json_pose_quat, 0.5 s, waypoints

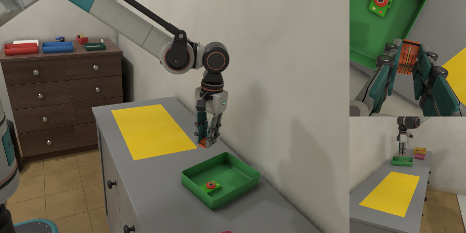R 727 -372 129, 0 1 -100, -47 88 1, 24. Camera 314 -1028 580, 37 81 -45, 92 -40 4
{"arm": {"position": [0.727, -0.372, 0.129], "rotation": [0.001, -0.242, 0.970, 0.007], "gripper": 0.024}}

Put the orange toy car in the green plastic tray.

{"arm": {"position": [0.773, -0.430, 0.064], "rotation": [0.005, -0.117, 0.993, 0.001], "gripper": 0.012}}
